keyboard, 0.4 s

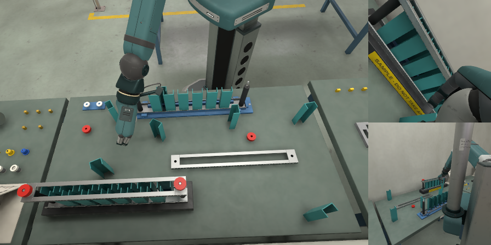R -215 611 303, -34 94 -3, -5 -5 -100, 7, tips 15 31 125, 16 62 126, 7 44 74. Base. Camera 773, -4 86 50, 100 4 0

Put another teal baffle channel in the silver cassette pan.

> a75 f2 s42 q3 j7
